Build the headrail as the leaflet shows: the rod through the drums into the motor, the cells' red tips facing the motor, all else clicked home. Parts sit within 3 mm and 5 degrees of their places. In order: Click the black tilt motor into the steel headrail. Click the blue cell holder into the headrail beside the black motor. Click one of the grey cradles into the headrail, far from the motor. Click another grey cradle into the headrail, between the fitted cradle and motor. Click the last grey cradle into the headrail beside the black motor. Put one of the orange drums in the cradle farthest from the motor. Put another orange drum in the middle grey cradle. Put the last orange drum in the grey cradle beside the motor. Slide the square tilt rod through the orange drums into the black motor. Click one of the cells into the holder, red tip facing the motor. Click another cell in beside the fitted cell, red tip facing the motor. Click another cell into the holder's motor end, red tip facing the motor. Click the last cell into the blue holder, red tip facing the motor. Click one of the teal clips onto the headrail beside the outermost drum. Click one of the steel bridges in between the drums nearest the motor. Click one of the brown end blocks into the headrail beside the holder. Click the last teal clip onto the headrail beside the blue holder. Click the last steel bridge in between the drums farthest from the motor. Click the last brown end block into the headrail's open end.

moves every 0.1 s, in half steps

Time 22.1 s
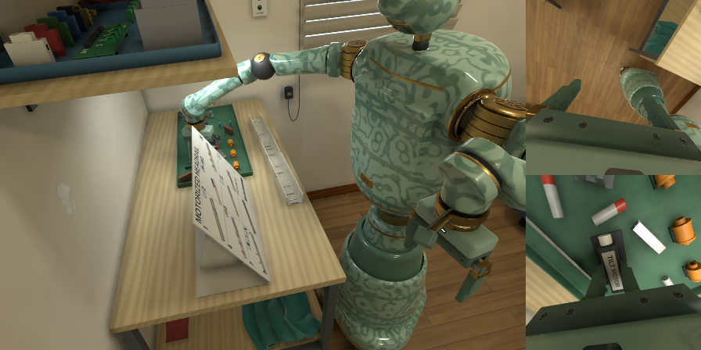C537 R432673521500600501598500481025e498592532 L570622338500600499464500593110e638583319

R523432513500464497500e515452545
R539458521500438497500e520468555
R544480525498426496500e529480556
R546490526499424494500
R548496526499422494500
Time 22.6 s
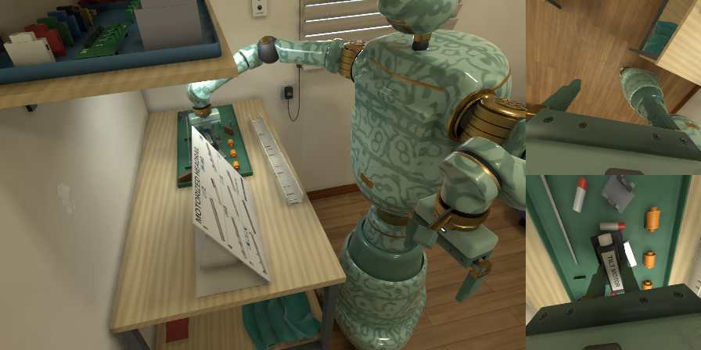C537 R441663526502600501594498535025e504584546 L570622338500600499464500593110e638583319

R547498525498422496500
R547498525497422495500
R547498525497424495500
R547498525497424495500
R545496523497424495500
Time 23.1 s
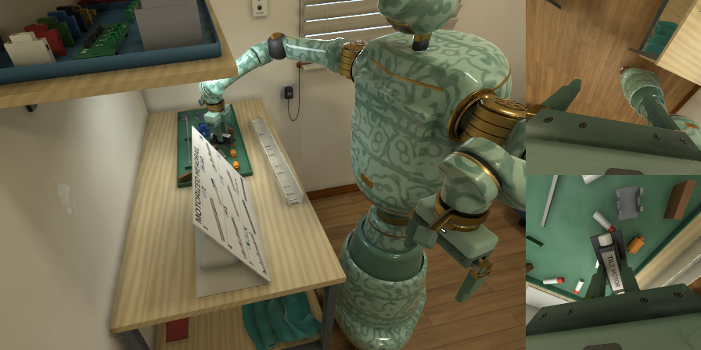C537 R454663532505600501546496589025e513585559 L570622338500600499464500593110e638583319

R547496525497422495500
R547498525495424493500
R547498525495424493500
R545498523494424495500
R544498525492424494500
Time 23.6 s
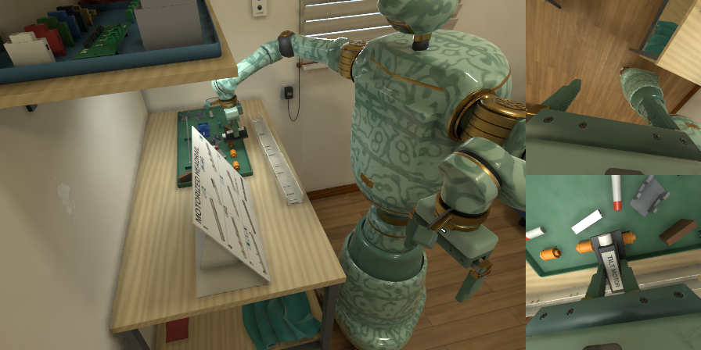C537 R467663538509600502474500597025e523586568 L570622338500600499464500593110e638583319

R546498526492422494500
R547498525492422494500
R545498523492424494500
R545498523492424494500
R545498523491424495500
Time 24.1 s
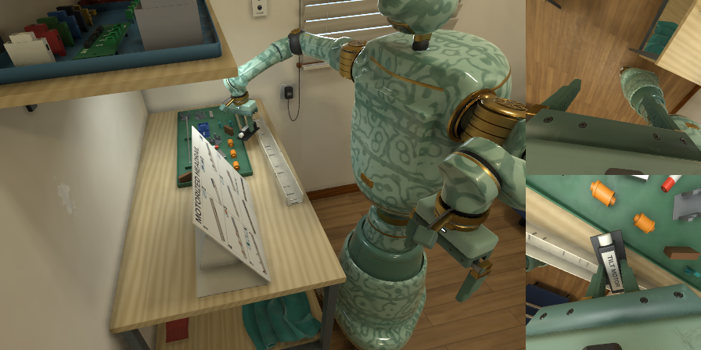C537 R479663545513599503416510554025e533587574 L570622338500600499464500593110e638583319

R547498525489424494500
R547498525491424493500
R545498523491424493500
R541498522489430494500e539506516 Le498500499
R526498516492458497500
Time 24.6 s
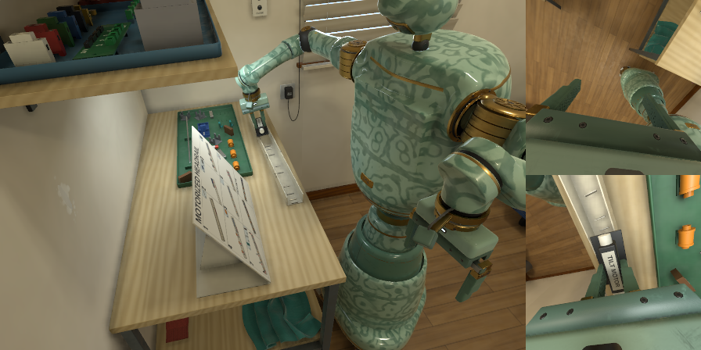C537 R492663552517599503403517485025e544587580 L570622338500600499464500593110e638583319

R509498505497486498500
hold
hold
R504508498
R508520496503504500500
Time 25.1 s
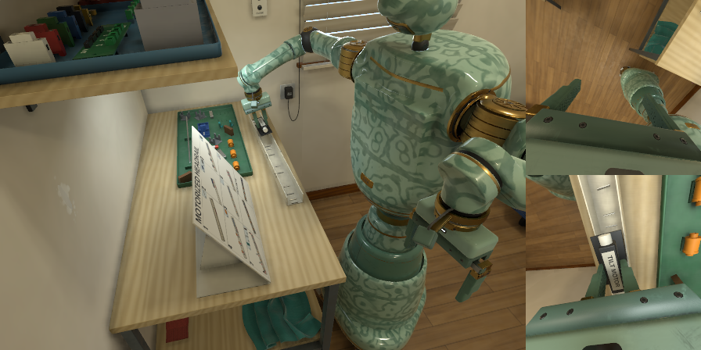C537 R493663552518598503404518478025e544587580 L570622338500600499464500593110e638583319

R507522495
R501516498
R496508499
R494504498498500503500
R498508499495500519500
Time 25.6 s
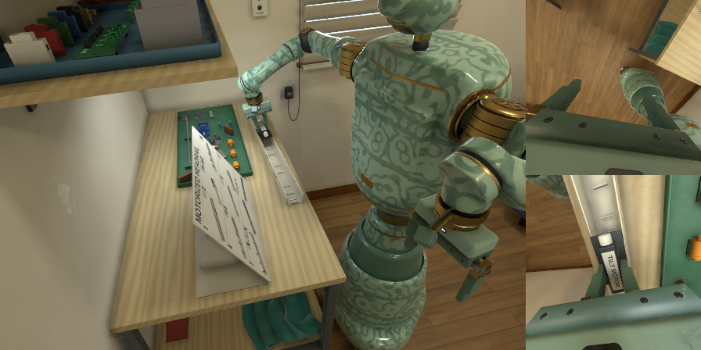C537 R493668551517598504404518480025e543587579 L570622338500600499464500593110e638583319

R504514501491500534500
R506508499493500525500
R503500500
hold
hold
